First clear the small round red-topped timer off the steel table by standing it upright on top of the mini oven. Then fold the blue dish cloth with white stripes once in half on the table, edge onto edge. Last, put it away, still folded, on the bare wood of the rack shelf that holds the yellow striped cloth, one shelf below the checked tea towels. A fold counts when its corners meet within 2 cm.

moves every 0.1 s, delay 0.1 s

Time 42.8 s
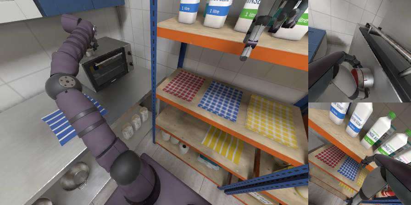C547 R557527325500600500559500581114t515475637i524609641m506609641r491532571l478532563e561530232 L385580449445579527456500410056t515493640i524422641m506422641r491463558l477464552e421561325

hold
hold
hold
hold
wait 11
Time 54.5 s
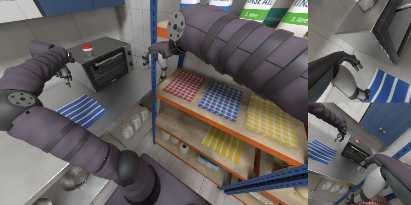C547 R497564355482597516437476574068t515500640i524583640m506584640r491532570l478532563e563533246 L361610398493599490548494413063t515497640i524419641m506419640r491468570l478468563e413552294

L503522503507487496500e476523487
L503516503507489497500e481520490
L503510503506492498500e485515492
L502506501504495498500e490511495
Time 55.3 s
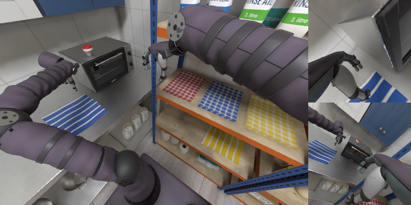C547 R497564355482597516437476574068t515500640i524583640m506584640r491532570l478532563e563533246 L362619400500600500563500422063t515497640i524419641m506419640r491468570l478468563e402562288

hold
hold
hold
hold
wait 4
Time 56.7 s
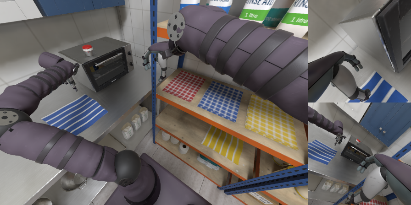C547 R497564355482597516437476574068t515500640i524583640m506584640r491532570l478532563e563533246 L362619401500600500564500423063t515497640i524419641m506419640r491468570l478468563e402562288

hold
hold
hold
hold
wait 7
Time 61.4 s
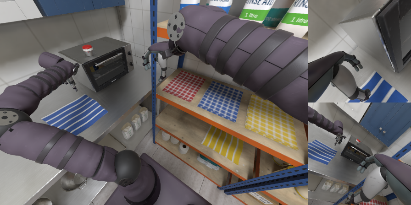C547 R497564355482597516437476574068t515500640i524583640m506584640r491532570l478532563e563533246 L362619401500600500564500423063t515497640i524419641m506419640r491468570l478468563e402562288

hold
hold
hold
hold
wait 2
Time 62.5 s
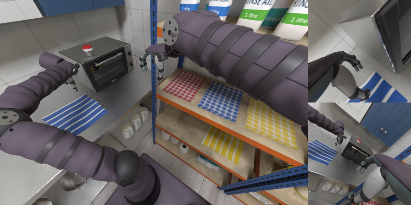C547 R493567356482597516436476573065t515503640i524582641m506583641r491532570l478532563e561533248 L362620401500600500564500423061t515495640i524419641m506419640r491468570l478468563e402562288

R449537511501494500500t500501500i500497500m500497500r500500501l500500501 L501507501t500499500i500503500m500503500r500500501l500500501
R447538511501494500500t500508500i500495499m500495499r500500499l500500499 L501507501500499500500t500498500r499500500l500499500
R447538511502494501500t500498500i500498500m500498501r500500501l500500501 L501507501i500503500m500504500r500500501l500500501
R447538510502494501500t500503500i500496500m500497500r500500499l500500499 L501507501500498500500m500502500r500500499l500500499
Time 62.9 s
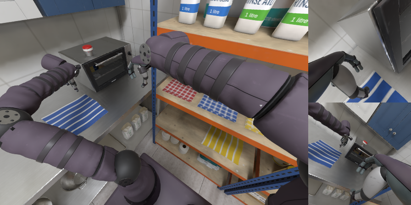C547 R477579360481597516431476568052t515510640i524576640m506577640r491532570l478532562e555536256 L362622401500600500565500424053t516491640i524424641m506423640r491468570l478468563e402562289

R447538510502494501500t500513498i499491499m500492498r500500497l500501497 L501506501t500493499i500505499m500504499r500499497l500500497
R448538510502494501500t500502500i500498500m500498500r500499500l500499500 L501506501t499500500i500501500m500501500r501500500l500501500
R448539511502495501500t500510499i500494499m500493499r500500498l500500499 L500506501500499500500t500495499i500504499m500504499r500500499l500500499
R447539511501495501500t500493501i501502501m500501502r500500502l500500502 L501507501t500503500i500500501m500500501r500501502l500500502
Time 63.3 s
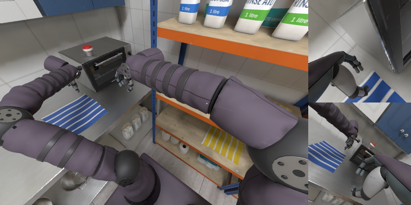C547 R458592364480597516427474563035t515519639i523569640m506570639r491532568l478532560e545541266 L362625402500600500566500425045t515487639i524428640m506427640r491467568l478468561e402563290

R447539511501495500500t500497501m500501501 L501507501500498500500t500496500i500503500m500503500r499500499l500499500
R448539511501494500500i500501501m500501501 L501506501t500499501m500502501r500500501l500500501
R450540510502494501500t500501500i500500501 L501507501t500497500m500502500
R454541509t500507499i500497499m500497499r500500499 L501509502i500502500m500503500l500500501
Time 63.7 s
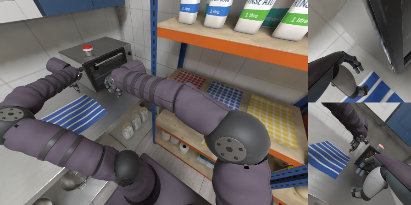C547 R441606368479597515423474558041t515514640i524570641m506571641r491532570l478532562e533550276 L363627403500600500567500426041t515486640i524430640m506429640r491468569l478468562e402563291

R458541508501497501500t500502500i500497500m500497500r500500501 L501511503t500495499i500502500l500500499
R461541507t500507499i500496499m500497499r500500499l500500499 L501513503500499500500t499498500i500503500m500503500l500500501
R464542507t500499500i500497500m500498500r500500501l500499500 L502515504t500495500r500500499l500500499
R466542506t500506499m500498499r500500499l500500499 L502515504t500499500i500502500m500502500r500500501l500500501
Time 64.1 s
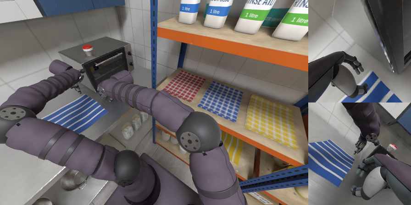C547 R425620372478596515420473554033t515519640i524567640m506567640r491532570l478532562e521561283 L363631404500600500567500426035t515482639i524432640m506433640r491468570l478468562e401564292

R469541505t500498500m500499500r500500501l500500501 L501515504t500496500i500502500m500502500r500500499l500500499
R475534503t500503500i500499500r500500499 L501512503t500501500i500499500m501500500r500500501l500500501
R482525502t500497500m500500501r500500501 L501508502t500495499i500502499m500503499r500500499l500500499
R490513501 L501504501t500502500i500501500m500501500r500500501l500500501
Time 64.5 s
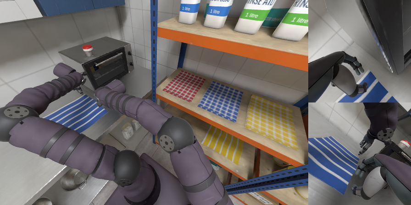C547 R415634374478596515420473554029t515521639i524565640m506565640r491532570l478532562e511572286 L363637405500600500568500427030t515479639i524435640m506435640r491468569l478468562e400566294

hold
Ri500501500 Lm500499501
hold
hold
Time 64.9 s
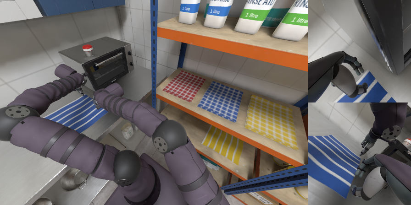C547 R412637374477596515420473554031t515519639i524565640m506566640r491532570l478532563e509575287 L363638406500600500568500427031t515481639i524435640m506435641r491468570l478468563e400567295

hold
hold
L500498500
hold
hold
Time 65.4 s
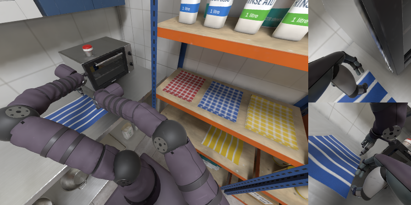C547 R412637374477596515420473554031t515519639i524565640m506566640r491532570l478532563e509575287 L363638406500600500568500427031t515481639i524435640m506435641r491468570l478468563e400567295

L501499499
hold
hold
hold
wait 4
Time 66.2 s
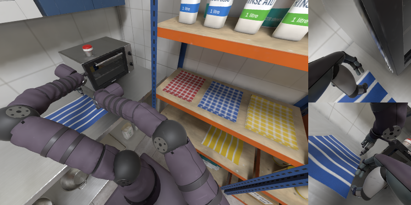C547 R412637374477596515420473554031t515519639i524565640m506566640r491532570l478532563e509575287 L363638406500600500568500427031t515481639i524435640m506435641r491468570l478468563e400567295

hold
hold
hold
hold
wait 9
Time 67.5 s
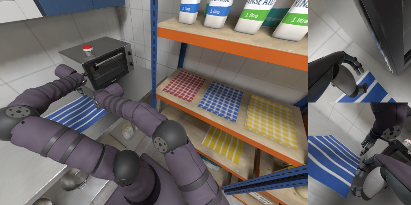C547 R412637374477596515420473554031t515519639i524565640m506566640r491532570l478532563e509575287 L363638406500600500568500427031t515481639i524435640m506435641r491468570l478468563e400567295

hold
hold
hold
hold
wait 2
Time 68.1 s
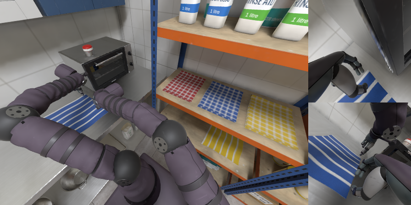C547 R412637374477596515420473554031t515519639i524565640m506566640r491532570l478532563e509575287 L363638406500600500568500427031t515481639i524435640m506435641r491468570l478468563e400567295

hold
hold
hold
hold
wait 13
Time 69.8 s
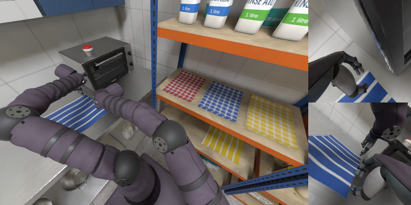C547 R412637374477596515420473554031t515519639i524565640m506566640r491532570l478532563e509575287 L363638406500600500568500427031t515481639i524435640m506435641r491468570l478468563e400567295

hold
hold
hold
hold
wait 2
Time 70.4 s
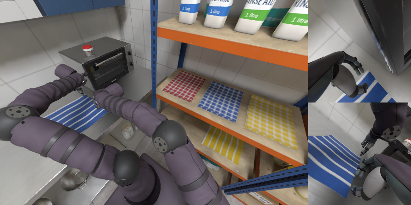C547 R412637374477596515420473554031t515519639i524565640m506566640r491532570l478532563e509575287 L363638406500600500568500427031t515481639i524435640m506435641r491468570l478468563e400567295

hold
hold
hold
hold
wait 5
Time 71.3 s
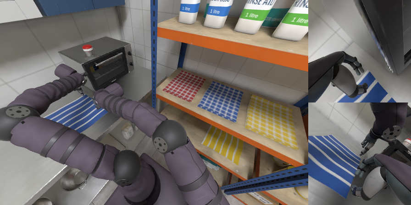C547 R412637374477596515420473554031t515519639i524565640m506566640r491532570l478532563e509575287 L363638406500600500568500427031t515481639i524435640m506435641r491468570l478468563e400567295

hold
hold
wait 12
R498504497 L501505500500498500500e497506503
R496510494501500500500 L502511501500495501500e497507506
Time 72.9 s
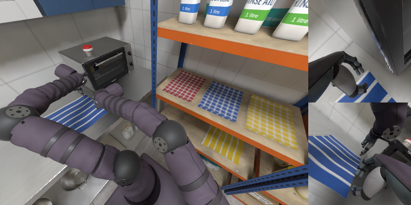C547 R412637374477596515420473554031t515519639i524565640m506566640r491532570l478532563e509575287 L363638406500600500568500427031t515481639i524435640m506435641r491468570l478468563e400567295

R494518492 L503519502500493501500
R494521491 L503523503501493500500
R496520494 L502521502501495500500
R498515496 L501517500
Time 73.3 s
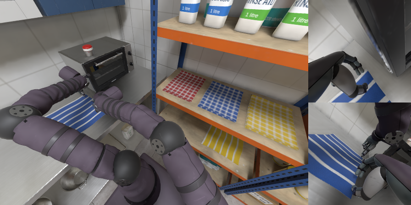C547 R410642372477596516420472554031t515519639i524565640m506566640r491532570l478532563e507575286 L363643407500600500572500431031t515481639i524435640m506435641r491468570l478468563e399568297

R500509498
R501503499
L501500499
hold
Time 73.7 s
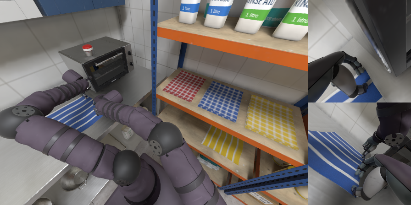C547 R409646372477596516420472554031t515519639i524565640m506566640r491532570l478532563e506576286 L364647407500600500574500433031t515481639i524435640m506435641r491468570l478468563e399570297

hold
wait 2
R501500499 L501499499
R500501499 L501500499
R500502499 L501502499
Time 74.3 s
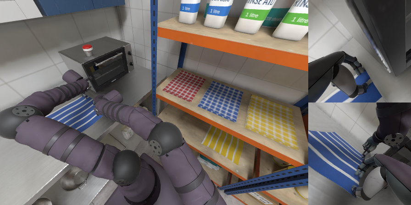C547 R409646372477596516420472554031t515519639i524565640m506566640r491532570l478532563e506576286 L364648407500600500574501433031t515481639i524435640m506435641r491468570l478468563e398570297

R500503500 L501503499
R500504500 L500503499
R500505500t500499501
L500503499i500499501
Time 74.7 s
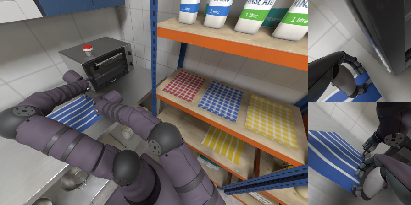C548 R411648368477596516420472552030t515520639i524565640m506566640r491532570l478532563e508578284 L364649403499600501575501434031t515481639i524436640m506435641r491468570l478468563e401571294

Rt499498501 Lt500500501
hold
Rt499497501
Rt499496501
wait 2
Rt499495501
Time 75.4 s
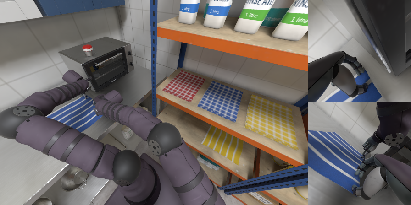C548 R410648368477596516420472552030t515521639i524565640m506566640r491532570l478532563e508578284 L364649403500600501575501434031t515481640i523436641m506435641r491468570l478468563e401572294

Li501498500
hold
R501505499t500494501
hold
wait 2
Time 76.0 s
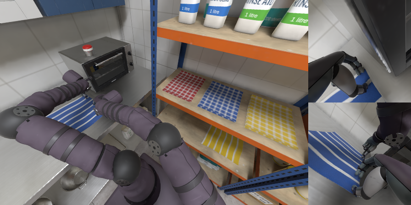C548 R410648368477596516420472552030t515520640i524565640m506566640r491532570l478532563e508578284 L364649403500600500575500434031t515481640i524435640m506435641r491468570l478468563e401572294

Rt500494501 Lt500499500
Rt500493501 Li500499501
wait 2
Lt501500500
hold
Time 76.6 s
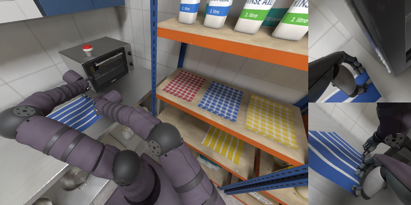C548 R410647368477596516420472552030t515520640i524565640m506566640r491532570l478532563e508578284 L364649403500600501575501434031t515481640i524435641m506435641r491468570l478468563e401572294

Rt500493500 Li499499500
hold
Rt500492501
Lt501499500
hold
Li501499501
hold
hold
L501504499
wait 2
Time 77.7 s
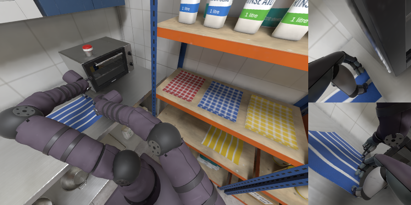C548 R410647368477596516420472552032t515519640i524565640m506566640r491532570l478532563e508578284 L364649403499600501575501434031t515481639i524435641m506435641r491468570l478468563e401571294

hold
Li501499500
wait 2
Li500499500
Rt500494501
hold
L501503498t500501500
R504506497498500498500 L503503497
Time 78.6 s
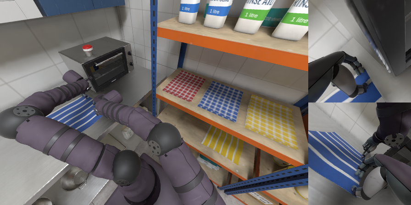C548 R410647368477596516420472552032t515519640i524565640m506566640r491532570l478532563e508578284 L364649403500600501575501434030t515481639i524435640m506435641r491468570l478468563e401572294

R506506495497500496500 L506503495
R508506494496500495500 L509502493
R510506493496500494500 L511502491i499500501
R511506492495500493500t500493501 L513502490t500502501
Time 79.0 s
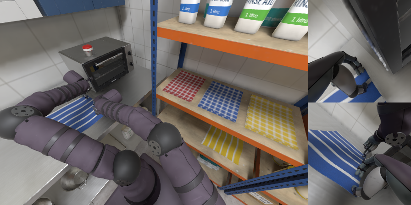C548 R412648367481597513419477553031t515519640i524565640m506566640r491532570l478532563e508578284 L366649402499600501575501434030t515480639i524435640m506435641r491468570l478468563e401570293

R512506491495500492500 L514503489
R512506490494500491500 L514503489
R512506490494500491500t500493501 L514503489
R512506491494500492500 L514503490
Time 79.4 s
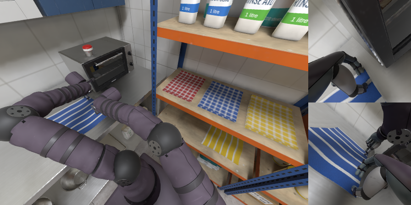C548 R416648364490599507417487554032t515518640i524565640m506566640r491532570l478532563e508578284 L370649399499600501575501434030t515480640i523435641m506435641r491468570l478468563e403567290

R511506492495500493500 L513503490i501500500
R510505492496500494500 L511503491
R509505494497500495500 L509503493t501502500
Rt501495500
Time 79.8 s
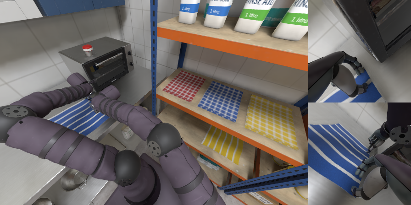C548 R419649362498600502416497555033t515517640i524565640m506566640r491532570l478532563e507578283 L374649396499600501575501434030t515481640i524435641m506435641r491468570l478468563e404565288

R504504497t501496500 L503502497
R502504498499500499500
Lt500501501
Rt500505500i500498500m500497499r500500499l500500499 L501502498
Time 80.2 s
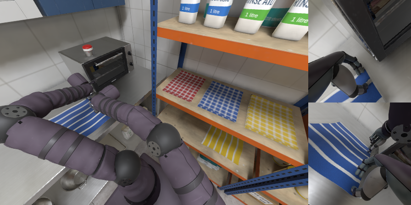C548 R420649361500600501416499555033t515517640i524565640m506566640r491532570l478532563e507578283 L375649396500600501575501434031t516482640i524435641m506435641r491468570l478468563e405564288

Rt501513498i499494499m500494498r500500496l500500497
Rt501518496i499492498m500492497
Rt501513497r500500496l500500497
Rt500503500i500497500m500497500r500501496l500501497 Lt499501500
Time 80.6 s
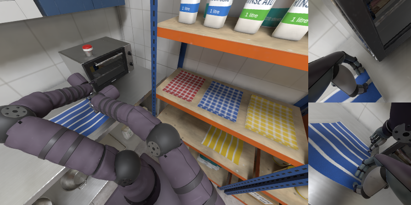C548 R420650361500600500416500555013t516531637i523559639m506559638r491532567l478532560e507578283 L375649396500600501575501434031t515481640i524435641m506435641r491468570l478468563e405564288

R502501499t499497502l500501497
Rr500501497l500501497
Rt500498501m500499501r500501497l500501497 Li499499500
Rt500497501
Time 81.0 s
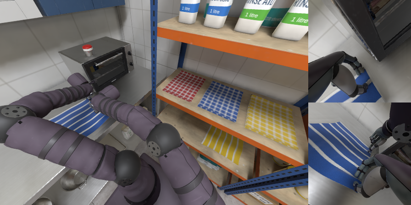C548 R420649361500600501416500555012t516531638i523558639m506557638r491533562l478533556e507578283 L375649396500600501575501434031t515481640i524435641m506435641r491468570l478468563e405564288

Ri500498501m500500501r500501500l500501500 Lt499501500
Rt500497501r500500502l500500502
Rr500499503l500499503
Rm500500501r500499503l500499503 Li501500500
Rr500499503
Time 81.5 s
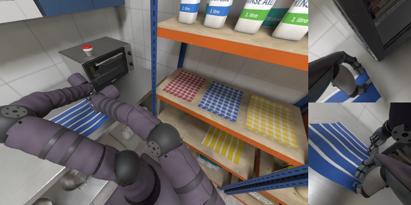C548 R420649361500600501416499555013t516529639i523558640m506557640r491534562l478534556e507578283 L375649396500600501575501434032t515482640i523435641m506435641r491468570l478468563e405564288

Rt500498501r500500503l500499502 Lt500500499
hold
Rr500500502l500499502
Rm500499500 Lt500499500
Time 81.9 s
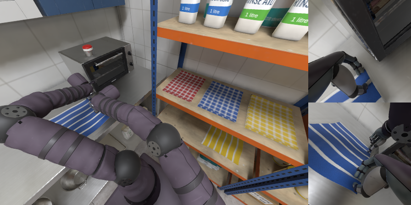C548 R420649361500600501416499555014t516528639i523557641m506556640r491533567l478532559e507578283 L375649396500600501575501434031t515482639i524435640m506435641r491468570l478468563e405564288

Rt500499500
Lt500499501
Lm500499500
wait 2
R502504499r500499501l500500501 L500503498t500497500i500501500m500502500
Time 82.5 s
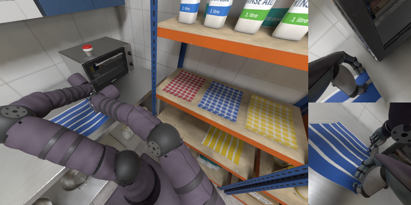C548 R420649361500600501416499555013t516528639i523557641m506556640r491533568l478532561e507578283 L375649396500600501575501434031t515481640i524435640m506435640r491468570l478468563e405564288

R501505499t500498500m500501500 L501504498t500496500l500500499
R500505500i500501500m500502500r500500501l500500501 L502504497t501491499i499504499m500504499r500499497l500500497
R499505500t499496501i500502500m500504500r500500502l500500501 L503503496t501486497i499506498m500506497r500500496
R498505501t499499501i501500500m500501500l500500501 L502503496t501486497i499506498r500500496l500500497
R498505501 L502503496i500505499m500504499r500500496l500499497
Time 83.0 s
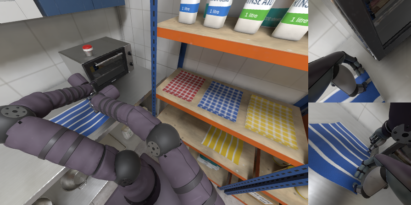C548 R420649362500600501416499555016t515527639i523558640m506557640r491532569l478532562e507579284 L376649395500600500575500434021t515475639i523439639m506439639r491467568l478468560e405564288

R498506501t500504499i500498499m500497499r500500499 L502502497t500494499m500503500r500499496l500499497
R498505501t501509498i499495499m500495499r500500496l500501497 L503502497t500495499i500502500l500499497
R498505501t501513497i498493498m500494498 L503503497t500495499i500502500m500503500r500499497l500499497
R498504501r500500496l500500497 L504503496i500502500r500499497l500499497
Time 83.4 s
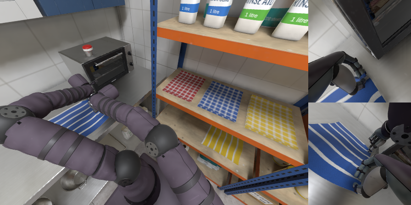C548 R419649362500600500416500555011t515530638i524557640m506555639r491532569l478532562e505581284 L376650394500600501575501434008t516467637i523445638m506444638r491467563l478467557e405563287

R499504500t500506499i499495499m500496499r500501496l500501497 Lt501496500i500502501m500503500r500499497l500499497
R499504501t500504499 L503502496t500496500i500502501r500499497
R499504501t500504499m500497499r500501497l500501497 L503503496m500502500r500499498l499499498
Rt500505499i500496500r500501497l500501497 Lt500496500i500502501m500503500r499498498l499499499
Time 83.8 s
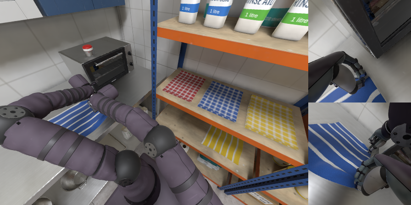C548 R418650363500600500416499555000t516538637i523552639m506551638r491533563l478533557e505582284 L377650394499600501575501434001t516463637i523448638m506447638r491465559l478466553e406563286

Rm500497500r500501497 Lt500496499i500502500
Rr500501497l500501497 Lt500495499i500503500m500503499l500499500
Rt500507498i499497499m500496499r500501497 Lm500503499
Ri499496499r500501498l499501498 Li499503500
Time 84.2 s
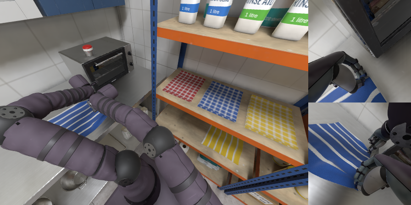C548 R417650363500600501416499555000t516537638i523550639m506550639r491534560l478534554e504583284 L377650393499600501575501434000t516462637i523449638m506449639r490463557l477465552e406562286

Rr499502499
Lt501494498m500503499
Li500503499
hold
hold
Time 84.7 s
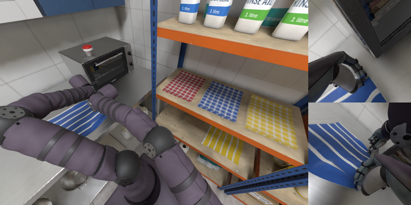C548 R417649363500600501416499555000t516537638i523550639m507549639r490537558l477535552e504583284 L377650393499600501575501434000t515462637i523450639m506450639r490463557l477464552e406562286

hold
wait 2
R501499499 L501498498
R501493499 L502492498
R501483498 L501482499499500500500
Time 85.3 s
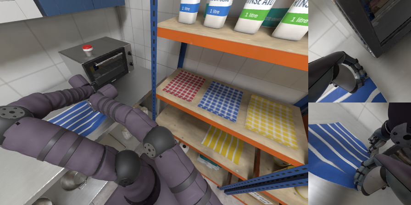C548 R417649363500600500416500555000t516537638i523550639m507549639r490537558l477535552e504584284 L378649393500600501575501434000t516462637i523449639m506450639r490463557l477464552e406562286

R501473498t501508498m499496499 L502473499i499504499
R501471498 L501472499
R501478499 L501477499
R501487499t500509497i499495498m500496498 L500486500m499503499
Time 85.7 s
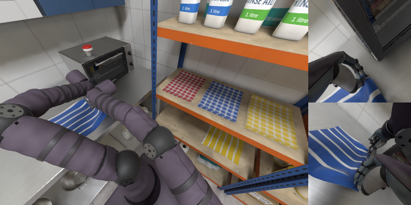C547 R416642367500600500417500556000t516537638i523550640m506548639r490537558l477535552e501581286 L377642397500600500574500433000t516462637i523450639m506450639r490463557l477464552e406558289

hold
L501497499
Lm500503499
hold
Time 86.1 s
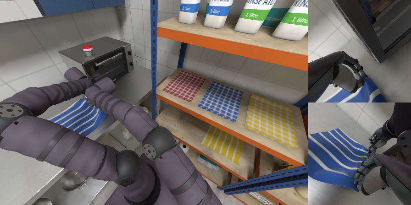C547 R416639367500600500417500556000t516537638i523550640m506548639r490537558l477535552e501581285 L377638397500600500574500433000t516463637i523450639m506451639r490463557l477464552e407557288

L501499499
R501499499 Lt501493498
hold
hold
Li499504499
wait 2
Lm500503499
hold
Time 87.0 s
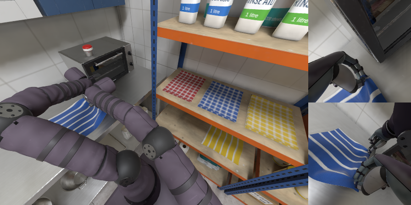C547 R416639367500600500417500556000t516537638i523550640m506548639r490537558l477535552e501581285 L377638397500600500574500433000t516463638i523450639m506451639r490463557l477464552e407557288

Lt501492498
hold
Li499505499
Lm500504498
Li499505498
Lt501491497
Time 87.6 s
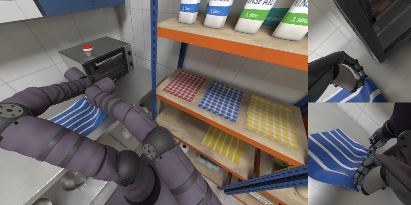C547 R416639367500600500417500556000t516537638i523550640m506548639r490537558l477535552e501581285 L377638397500600500574500433000t516463638i523450640m506451639r490463557l477464552e407557288

Li499505498
hold
hold
hold
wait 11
